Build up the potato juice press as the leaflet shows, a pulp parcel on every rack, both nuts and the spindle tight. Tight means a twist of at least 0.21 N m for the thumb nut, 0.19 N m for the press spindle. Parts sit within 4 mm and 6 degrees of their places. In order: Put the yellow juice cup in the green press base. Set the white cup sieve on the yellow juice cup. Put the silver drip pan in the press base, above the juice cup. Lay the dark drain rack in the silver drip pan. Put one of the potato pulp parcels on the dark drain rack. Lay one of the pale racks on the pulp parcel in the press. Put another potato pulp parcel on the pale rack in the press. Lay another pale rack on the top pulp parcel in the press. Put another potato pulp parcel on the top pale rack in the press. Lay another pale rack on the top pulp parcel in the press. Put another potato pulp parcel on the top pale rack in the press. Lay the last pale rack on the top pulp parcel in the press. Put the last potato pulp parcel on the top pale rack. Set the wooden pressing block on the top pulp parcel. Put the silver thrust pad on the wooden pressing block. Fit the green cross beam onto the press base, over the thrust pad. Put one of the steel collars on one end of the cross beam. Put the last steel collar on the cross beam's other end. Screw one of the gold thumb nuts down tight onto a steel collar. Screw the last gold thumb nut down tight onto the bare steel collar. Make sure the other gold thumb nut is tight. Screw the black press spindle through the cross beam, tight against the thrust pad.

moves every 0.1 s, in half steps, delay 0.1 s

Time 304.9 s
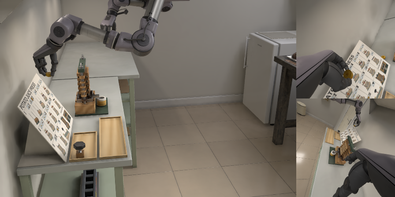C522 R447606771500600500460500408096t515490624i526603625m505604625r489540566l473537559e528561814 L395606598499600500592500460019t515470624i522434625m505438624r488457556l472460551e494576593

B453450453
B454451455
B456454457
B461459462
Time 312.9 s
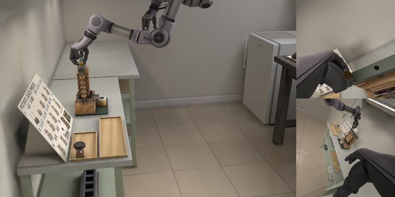C522 R505606822500600500440500420096t515490624i526603625m505604625r489540566l473537559e598561846 L414616666501600500597499522020t518473624i522437625m505438624r489460559l473462553e516586667

L502500493500610500500t497480494i499511497m500509497r500499498l500499498
L502500493500612500500t497482495i499510497r500499499
L501498492500612500500t497484495m500508497r500499499l500499499
L501500492502612499500t498488497i499508498m500506498
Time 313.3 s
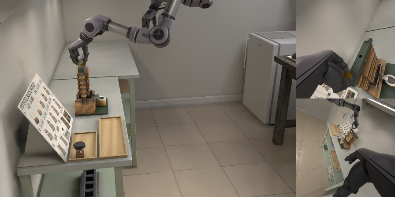C522 R505606822500600500440500420096t515490624i526603625m505604625r489540566l473537559e598561846 L414616667500600499584499446020t517472624i522437625m505437625r488458556l472461551e514581647

L500500493502610499500t499496499i500503499m500503499
L500498493503604500500t500501500i500500499m500501500r500501501l500501501
L500498493503568500500t500501500i500500499m500500499
L499498496500520500500t500501500i500501500m500500499
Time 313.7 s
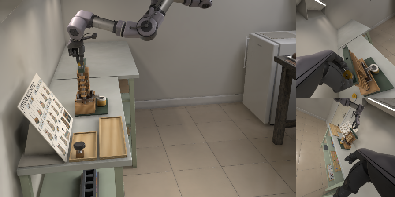C522 R504606822499600500440500420096t515490624i526603625m505604625r489540566l473537559e598561846 L414616666500600500525500403023t518473624i522434625m505435625r488459557l472461551e499571644

L500502497499460498500t500501500i500501500
L500502497499414498500t500503500i500500499m500498500
L502502496500392500500t499504500i500497499m500495500r500500502l500500502
L500500497500390500500i500496500m500495500r500501505l500501504
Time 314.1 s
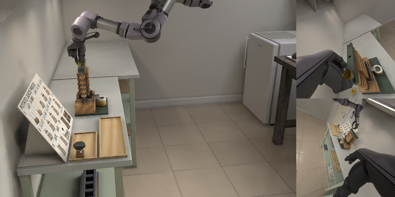C522 R505606822500600500440500420096t515490624i526603625m505604625r489540566l473537559e598561846 L414616666501600499556499417028t517475624i522432625m505432625r488459557l473461552e503573643

L497500500501386502500t498501500m500496500r500501506l500501505
L498500501500386503500m500499500r500501506l500501504
L498498501498388501500i500501500r500500504l500501503
L498498501498388501500i500501500l500500502
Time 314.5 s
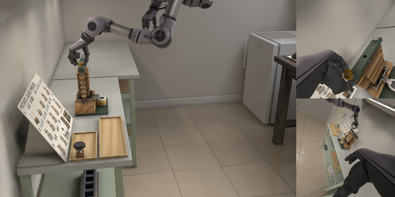C522 R505606822500600500440500420096t515490624i526603625m505604625r489540566l473537559e598561846 L414616665501600500598499482034t516477624i523428625m505428625r489460564l473462558e516583650

L498498501498386501500
L501500502497386500500l500500501
L498498501497388500500
L498498501496388501500
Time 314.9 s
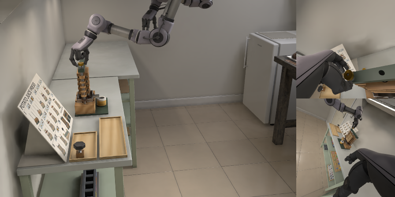C522 R505607822500600500440500420096t515490624i526603625m505604625r489540566l473537559e598561846 L415616665501600501581499559033t515477624i523429625m505429625r489460566l473462559e515586670

L498498501497386500500
L498498501497388500500t500501500i500501500
L498496501497388500500i500505500m500504500
L498496501497396500500
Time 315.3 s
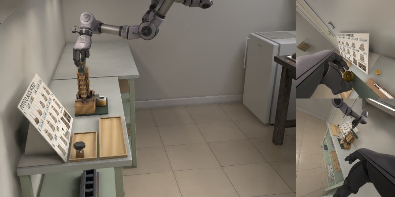C522 R505606822500600500440500420096t515490624i526603625m505604625r489540566l473537559e598561846 L415617665500600501514499599034t515479624i523430625m505429625r489460566l473463560e501579684

L500496500497432500500i500505500m500504500
L500498500499472498500i500504500m500504500
L503500500m500504500
Lt500499500i500501500m500499500
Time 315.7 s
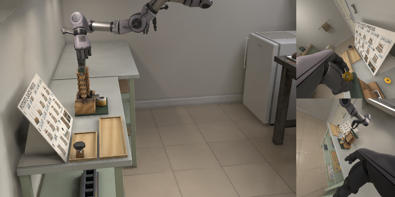C522 R505607822500600500440500420096t515490624i526603625m505604625r489540566l473537559e598561846 L415616665500600500473500596028t515479624i522436625m505435625r489460566l473463560e489570687

Lt501491499i500504499m500502499r500500499l500500499
Lt501480495i499509497m500507497r500500497l500500497
Lt503470491i499514495m500513495
L500500497500508500500t503471490i499514495r500500497l500500497
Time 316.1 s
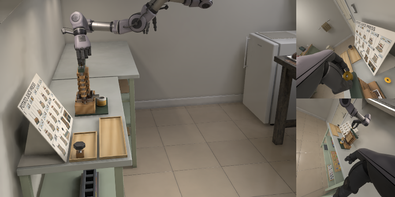C522 R505606822500600500440500420096t515490624i526603625m505604625r489540566l473537559e598561846 L415616666500600500473500596022t515475624i522438625m505439623r489460564l473463557e489570687

L498500497500546500500t503470490i499516494m500510496r500500497l500500498
L498500497500586500500l500500498
L500500497500606500500t504471490r500500497l500500498
L500500497500610503500t505474491i499514495m500508497l500499498
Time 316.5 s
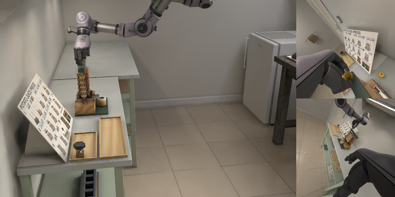C522 R505606822500600500440500420096t515490624i526603625m505604625r489540566l473537559e598561846 L414616666501600500513500599020t514475624i522439625m505440623r489460560l473463555e496576686

L500500497500614503500t504477493i499512496m500506498r500499497l500499498
L500500497498614501500t503479494i499511496m500505498l500499498
L500500497500614500500t501481495i499511497m500504499
L500500497501614502500t500483496m500503499r500499499l500499499
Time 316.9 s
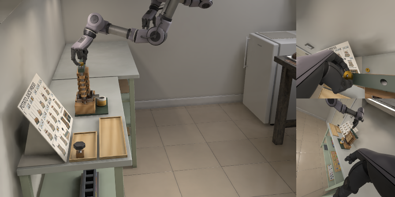C522 R505606822500600500440500420096t515490624i526603625m505604625r489540566l473537559e598561846 L414616666501600500580500560021t516475624i522438625m505440623r488459557l473461552e512585676

L502500496501614502500t500484496i499511497
L503500498500612500500t500485496i499510497m500503499r500498499l500499499
L503500498500612500500t500486497
L502500496501614502500t499486496i499511496
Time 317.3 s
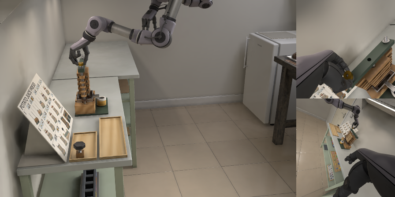C522 R505606822500600500440500420096t515490624i526603625m505604625r489540566l473537559e598561846 L414616666501600499599499484021t516474624i522437626m505439624r488457556l472460551e517585656

L504500495503612500500t499485496i499513496m500505498
L504500495502612499500t499489497i499510497m500504498
L504500495502612499500t500497499i500504499m500502499
L502500496502606499500t501501500i500501500m500501500
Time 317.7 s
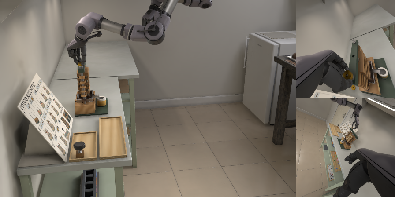C522 R505606822500600500440500420096t515490624i526603625m505604625r489540566l473537559e598561846 L414616666500600499557499418021t516473624i522436626m505438624r488457556l472460551e508576643

L502498496502570499500t501502500i500500499m500501500
L502500496500522500500i500501500m500500499
L505504496499460498500t500502500i500501499m500499499
L502504496499414498500t500504500i500499499m500498499
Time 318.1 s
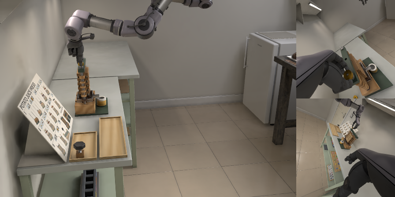C522 R504606822500600500440500420096t515490624i526603625m505604625r489540566l473537559e598561846 L414616666500600500525500403025t517475624i522432626m505436624r488457556l472460551e496570646

L503502498500394500500t499504500i500496499m500494500r500501503l500501503
L500500497501390502500t499502501i500495500m500494501r500503506l501502505
L500500500501390502500t499500501i500497500m500494501r500503507l501502505
L498500501498390501500i500499500m500498501r500501506l500501505
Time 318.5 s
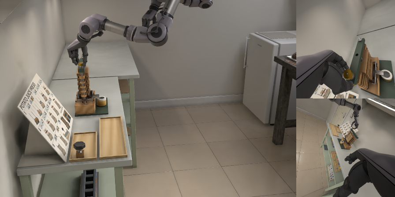C522 R505607822500600500440500420096t515490624i526603625m505604625r489540566l473537559e598561846 L414616665501600500584499446035t516478624i523428626m505429625r489459560l473462555e511578643

L498500501498388501500i500501500m500501500r500500504
L498500501498388501500l500500503
L501498502498390501500m500501500
L500498503498388501500i500501500r500500501
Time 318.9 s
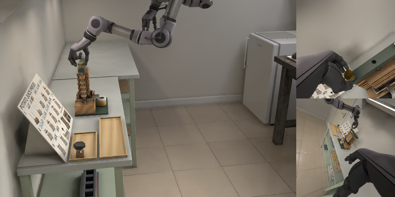C522 R505607822500600500440500420096t515490624i526603625m505604625r489540566l473537559e598561846 L414616665501600501597499522034t515478625i523428626m505429625r489460565l473463559e517586660

L500498503497386500500
L498500501497390500500
L500498500497386500500
L500498500496386498500t500497500i500502500m500502500
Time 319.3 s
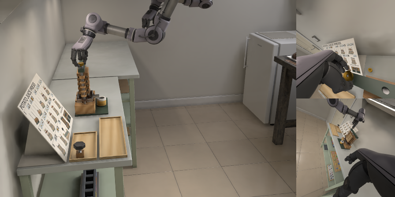C522 R505607822500600500440500420096t515490624i526603625m505604625r489540566l473537559e598561846 L414617665500600502551499586034t515478625i523429625m505429625r489460566l473463560e509584678

L498498501496390498500t500498500i499506500m500505500
L498498501497396500500m500505500
L500496500497432500500i499506500m500505500
L502496499499480498500t501494499i500502500m500501500
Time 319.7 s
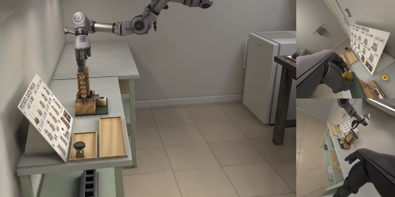C522 R504606822499600500440500420096t515490624i526603625m505604625r489540566l473537559e598561846 L414616665499600500479500598028t515478625i522435626m505434625r489460566l473463560e492573686

L502500499500538497500t501484496i500505498m500504498r500500498l500500498
L499502498500584500500t502474492i499509496m500508496r500500497l500500497
L502502499500608500500t502470490i499511496m500511495r500500497
L505500496500612500500t502471489i499511496r500500497l500500498
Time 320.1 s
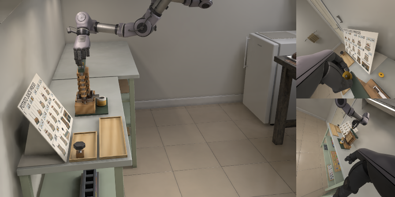C522 R505606822500600500440500420096t515490624i526603625m505604625r489540566l473537559e598561846 L414616666500600501513499599021t516473624i522438624m505437624r489460564l473462557e496576686

L504500495498612501500t501470489i499513496m500512495r500500497l500500498
L502500493498612501500t501471489r500500497l500500498
L502500493498616501500t500473490i499512496m500511496r500500497l500500498
L502500493500614500500t499475491i499511496m500509496r500499497l500499498
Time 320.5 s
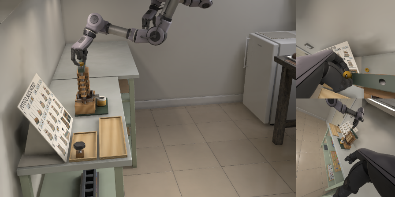C522 R505606822500600500440500420096t515490624i526603625m505604625r489540566l473537559e598561846 L414616666501600500580499560020t518473624i522438625m505438624r489460560l473462555e512585676

L502498493501614502500t498478493i499509497m500508497l500499498
L501498492501612502500t497480494i499509497m500507497r500499498l500499498
L501498492501614502500t497482495i499508498m500506498r500499498l500499498
L501498492500612500500
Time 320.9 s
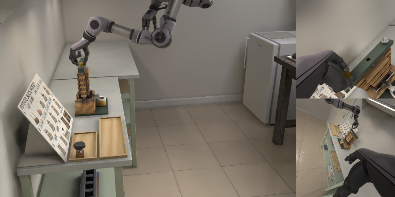C522 R505606822500600500440500420096t515490624i526603625m505604625r489540566l473537559e598561846 L414616667501600500599499484020t518472624i522437625m505437624r488458557l473461552e517585656

L501498492500614500500t497483495r500499499l500499499
L500500493501612502500t497488497i500507498m500506498
L498500491501612502500t499496499i500503499m500502499
L498498491501604502500t500501500i500500499m500501500r500501501l500501501
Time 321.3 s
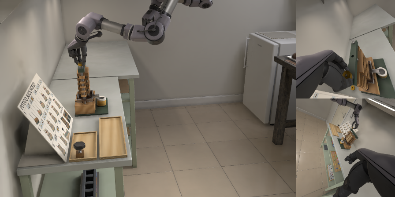C522 R505606822500600500440500420096t515490624i526603625m505604625r489540566l473537559e598561846 L415617666500600499556499417021t517472624i522436625m505435625r488457555l472460551e508576643

L498498494502566499500i500500499m500501500
L500498497502520499500t500502500i500501500m500500499
L500502497499462498500i500501500m500500499
L500502497499416498500t500503500i500499500m500497500
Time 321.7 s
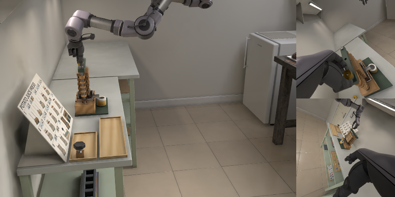C522 R504606822500600500440500420096t515490624i526603625m505604625r489540566l473537559e598561846 L414616666500600500525500403025t517474624i522432625m505434625r488458556l473461552e497570645

L500502497500394500500t499504500i500497500m500495500r500501502l500500502
L499500498500390503500m500495500r500501505l500501504
L498500501500386503500t498502500i500499499m500497500r500501505l500501505
L500500503500388503500m500500501r500501506l500501505
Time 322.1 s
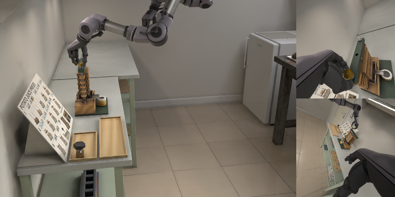C522 R505607822500600500440500420096t515490624i526603625m505604625r489540566l473537559e598561846 L414616665501600500584499445033t516477624i523429626m505428625r489459560l473462555e511578644

L500500500498386501500t499500500r500500505
L500500500498388501500m500501500
L498498501498388501500i500500501l500500501
L500500503498388501500
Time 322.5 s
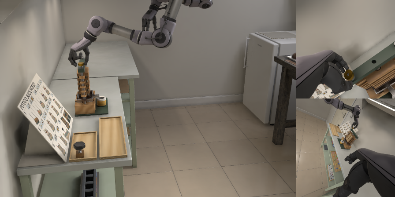C522 R505606822500600500440500420096t515490624i526603625m505604625r489540566l473537559e598561846 L414617665500600501597499523033t515478624i523429625m505429625r489460566l473463559e517586660

L500498503497388500500
L498498501497388500500
L498498501497388500500
L500500500497390500500i500503500m500501500
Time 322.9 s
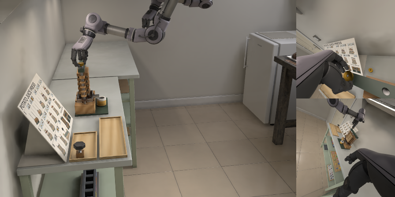C522 R505606822500600500440500420096t515490624i526603625m505604625r489540566l473537559e598561846 L414617665500600501550499586034t515478624i523429626m505429625r489459566l473463559e509584678

L500498503499390498500i499506500m500505500
L498496501499394498500t501499500i499506500
L500496500498430497500i499505500m500505500
Lt500498500i500502500m500500499
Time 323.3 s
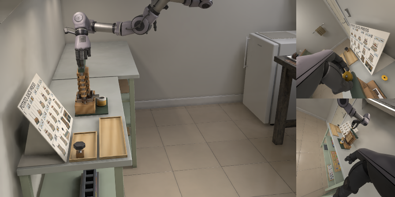C522 R504606822499600500440500420096t515490624i526603625m505604625r489540566l473537559e598561846 L414616665499600500478500598029t515479624i522435626m505434625r489459566l473463559e492573686

L503500500499496498500t501490499i500504499m500502499r500500499l500500499
Lt502479495i499508497m500507497r500500497l500500498
Lt503469490i499513495m500512495l500500497
Lt503470490i499513495m500510496r500500497
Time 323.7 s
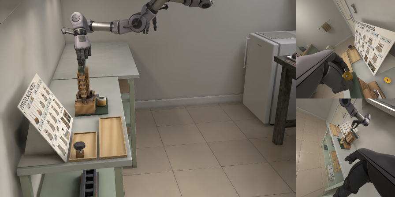C522 R505606822500600500440500420096t515490624i526603625m505604625r489540566l473537559e598561846 L414616666500600500474500596022t515475624i522438625m505438623r489459564l473463558e489570687

L499500496500508500500t504469489i499516494m500510496r500500497l500500498
L499500496500544500500l500500498
L499500496500584500500t504471490i499515495m500509497r500500497l500500498
L499500496500606500500t504473491i499513495m500508497l500500498
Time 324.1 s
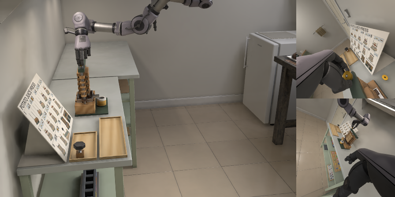C522 R505606822500600500440500420096t515490624i526603625m505604625r489540566l473537559e598561846 L414616666500600500494500600020t514475624i522438625m505439623r489459560l473463555e492573687

L499500496500614500500t503476492i499512496m500506498r500499497l500499498
L500500497498612501500t502479494i499510497m500504499l500499498
L500500497500612503500t502481495i499509498r500499498l500499498
L500500497501614502500t501482495i499509497m500503499r500499499
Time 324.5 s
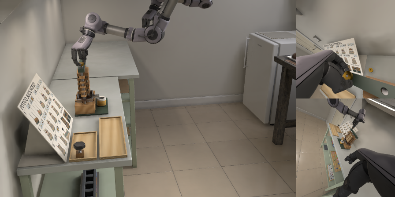C522 R505606822500600500440500420096t515490624i526603625m505604625r489540566l473537559e598561846 L414616666501600500566500575021t516475624i522438625m505439624r488458557l473462553e508584679

L502500496500614500500t500484496m500503499r500499499l500499499
L500500497500614500500t499486496i499509497m500502499
L502500496501614502500t499485496m500503499l500499499
L502500496501612502500t499482495i499512496m500505498
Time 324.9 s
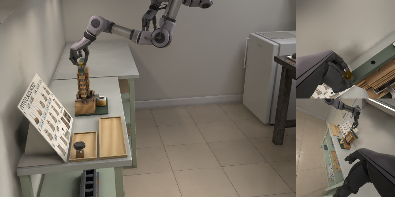C522 R505606822500600500440500420096t515490624i526603625m505604625r489540566l473537559e598561846 L414616666501600499600499503021t517474624i522437625m505439624r488457556l472461551e517586662

L502500496501612502500t500480494i499513496m500506498
L502500496502612499500t500480494i499515495m500507497
L502500496502612499500t500485496i499511497m500505498
L502500496502614499500t500495499i500504499m500502499
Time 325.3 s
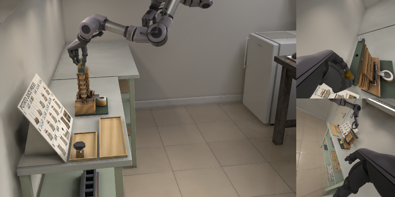C522 R505606822500600500440500420096t515490624i526603625m505604625r489540566l473537559e598561846 L414617666500600499572499431020t516473624i522436626m505439624r488457556l472460551e511578644

L504498495502606499500t500501500i500500499m500500499
L502498496503570500500i500500499m500500499
L503500498502522499500t500502500i500501500m500500499
L503502498499462498500t500502500i500501500
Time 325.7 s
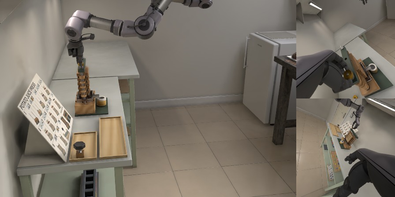C522 R504606822499600500440500420096t515490624i526603625m505604625r489540566l473537559e598561846 L414616666500600500521500402024t516473624i522432626m505436624r488457556l472460551e497570646

L503502498499416498500t500504500i500500499m500498500
L503502498500392500500i500498499m500497500
L500502497500390503500t500502500
L499500498500388503500
